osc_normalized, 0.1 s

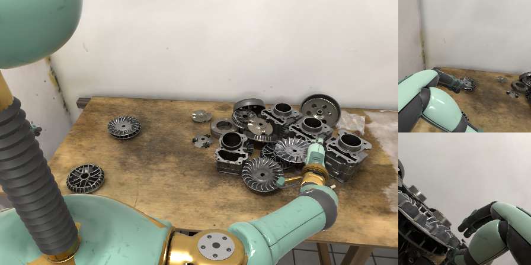R 572 -442 85, 72 -22 -65, 62 -19 76, 31, tips 13 18 104, 18 61 105, 3 61 105. L 324 218 287, 28 -73 -63, -93 -36 1, 81, tips 13 10 103, 18 -89 104, 3 -89 105. Camera -136 -195 721, 77 10 -63, 11 -99 -2

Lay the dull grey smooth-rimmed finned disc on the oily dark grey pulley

[-0.051, -0.007, 0.007, 0.000, 0.000, 0.000, 0.25, 0.000, 0.000, 0.000, 0.000, 0.000, 0.000, 0.000, 0.000, 0.000, 0.000, 0.000, 0.000, 0.000, 0.000, 0.000, -1.00, 0.000, 0.000, 0.000, 0.000, 0.000, 0.000, 0.000, 0.000, 0.000]
